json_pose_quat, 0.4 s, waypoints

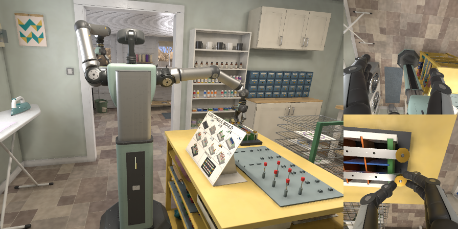R 83 -875 945, 0 1 -100, 99 13 1, 17, tips 0 -17 145, 23 13 145, 0 17 146, -23 88 140. L 506 225 1360, 0 0 -100, 0 -100 0, 126, tips 0 76 145, 23 -74 147, 0 -74 147, -23 -74 147. Base. Camera -1354 72 1432, 94 -24 -26, -24 -97 3
{"right": {"position": [0.083, -0.875, 0.945], "rotation": [0.003, -0.661, -0.750, -0.006], "gripper": 0.017, "thumb": [0.000, -0.017, 0.145], "index": [0.023, 0.013, 0.145], "middle": [0.000, 0.017, 0.146], "ring": [-0.023, 0.088, 0.140]}, "left": {"position": [0.506, 0.225, 1.360], "rotation": [0.001, -1.000, 0.000, 0.000], "gripper": 0.126, "thumb": [0.000, 0.076, 0.145], "index": [0.023, -0.074, 0.147], "middle": [0.000, -0.074, 0.147], "ring": [-0.023, -0.074, 0.147]}, "base": [0.000, 0.000, 0.000]}

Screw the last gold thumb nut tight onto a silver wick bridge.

{"right": {"position": [0.080, -0.876, 0.945], "rotation": [0.003, -0.774, -0.633, -0.007], "gripper": 0.001, "thumb": [0.000, -0.006, 0.140], "index": [0.023, 0.006, 0.142], "middle": [0.000, 0.005, 0.142], "ring": [-0.023, 0.084, 0.143]}}
